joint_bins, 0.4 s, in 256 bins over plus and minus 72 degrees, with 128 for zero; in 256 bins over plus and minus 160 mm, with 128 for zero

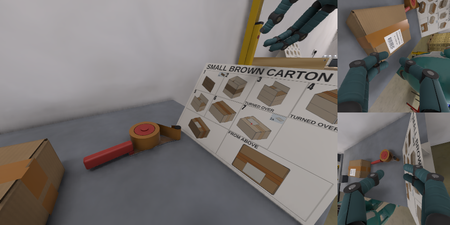R joints 110 85 -102 95 145 -51 80, 521 -238 1115, 27 64 -72, 45 -74 -49, 39, tips 0 -29 145, 12 28 147, -12 28 147. L joints -36 66 55 98 -54 101 -100, 196 504 1017, 23 -70 -68, -9 -71 70, 22, tips 0 20 145, 12 -19 147, -12 -19 147. Torso joints 485. Base. Head 0 26. Camera 200 0 1073, 90 0 -44, 0 -100 0

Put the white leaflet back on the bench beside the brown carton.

111 125 138 108 135 120 107 80 128 128 128 128 128 128 128 128 128 128 128 129 128 128 128 128 44 128 128 128 128 128 128 128 128 128 127 128 128 128 128 128
